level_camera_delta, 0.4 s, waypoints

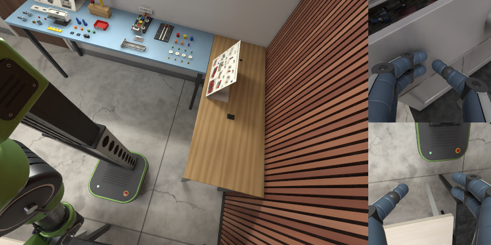R -746 903 82, 17 99 0, 97 -16 -20, 62, tips 0 -40 145, 12 39 146, -12 39 146. L -399 612 -541, 73 39 -55, -67 33 -66, 7, tips 0 12 145, 12 -12 147, -12 -12 147. Base. Camera 1069, 10 91 40, 99 -11 0

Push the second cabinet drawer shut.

R500500500500500500501t500499500i500499500m500500500 L566500484499500500501t500500500i500496501m500500500 B500500500
